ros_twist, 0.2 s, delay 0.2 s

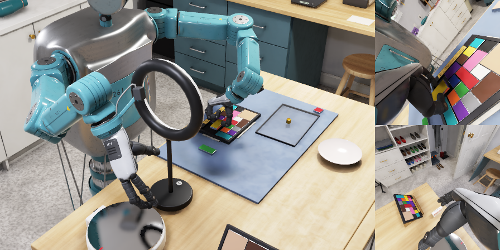R 631 -432 328, 25 61 -75, 50 -75 -44, 96, tips 15 -12 123, 21 106 124, 4 106 125. L 404 157 41, 1 -17 -99, 100 1 1, 12, tips 18 -27 107, 17 -65 108, 7 -44 65. Base. Camera 1173 -1025 1010, -50 66 -57, 80 60 -1

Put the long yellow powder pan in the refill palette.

right_twist: {linear: {x: 0.000, y: 0.000, z: 0.000}, angular: {x: 0.00, y: 0.00, z: 0.00}}
right_gripper: {position: 0.096}
right_thumb: {thumb_x: 0.000, thumb_y: 0.000, thumb_z: 0.000}
right_index: {index_x: 0.000, index_y: 0.000, index_z: 0.000}
right_middle: {middle_x: 0.000, middle_y: 0.000, middle_z: 0.000}
left_twist: {linear: {x: 0.000, y: 0.000, z: -0.004}, angular: {x: 0.00, y: 0.00, z: 0.00}}
left_gripper: {position: 0.009}
left_thumb: {thumb_x: -0.002, thumb_y: 0.017, thumb_z: 0.006}
left_index: {index_x: 0.000, index_y: -0.010, index_z: 0.002}
left_middle: {middle_x: 0.000, middle_y: -0.002, middle_z: 0.009}
cmd_vel: {linear: {x: 0.000, y: 0.000}, angular: {z: 0.00}}
